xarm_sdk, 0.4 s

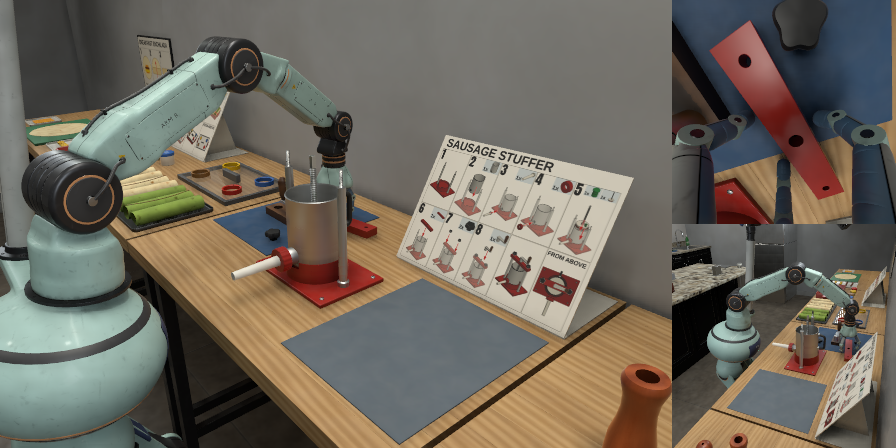R 603 112 21, -1 0 -100, 61 -79 0, 74, tips 0 -46 147, 39 23 147, -39 22 147. Base. Camera -196 -913 566, 57 72 -40, 78 -62 -3
arm.set_servo_cartesian([602.7, 111.9, 20.6, -180.0, 0.4, 37.4])
arm.set_gripper_position(445)
arm.move_thumb(0.0, -45.5, 147.0)
arm.move_index(39.4, 22.7, 146.9)
arm.move_middle(-39.0, 21.9, 146.5)
base.move(0.0, 0.0, 0.0)

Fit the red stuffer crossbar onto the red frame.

arm.set_servo_cartesian([603.7, 111.9, 32.8, -179.7, -0.1, 37.4])
arm.move_thumb(0.0, -45.7, 146.9)
arm.move_index(39.0, 22.4, 147.2)
arm.move_middle(-38.8, 21.6, 145.9)
base.move(0.0, 0.1, 0.0)
